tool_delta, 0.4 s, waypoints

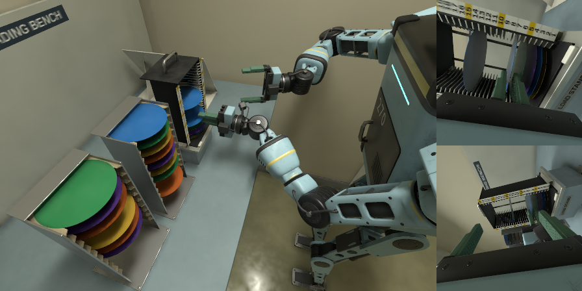R 77 434 695, -100 0 -6, 0 100 0, 110. L -83 511 622, -95 0 32, 0 100 0, 12. Base. Camera 694, -3 73 68, 100 4 0

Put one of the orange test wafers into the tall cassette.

R500500500 L500499498500500500503
